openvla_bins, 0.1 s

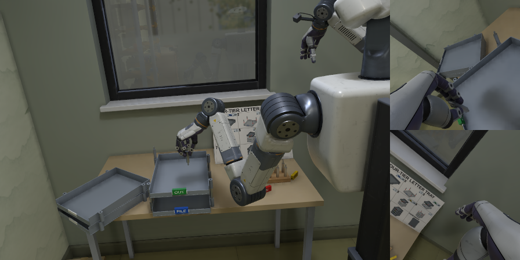R 483 -306 1264, 8 93 36, -3 -36 93, 96, tips 15 -12 123, 21 106 124, 4 106 125, -13 107 122, -28 104 102. L -30 92 1197, 3 93 36, 100 0 -7, 3, tips 15 -37 124, 23 -54 125, 6 -57 125, -10 -43 56, -22 -42 51. Base. Camera 761, -8 -93 -36

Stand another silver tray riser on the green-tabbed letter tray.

128 128 128 128 128 128 255 128 128 128 128 128 128 128 128 128 128 128 128 128 128 128 110 127 125 127 123 126 0 128 128 128 128 128 128 128 128 128 128 128 128 128 128 128 128 128 128
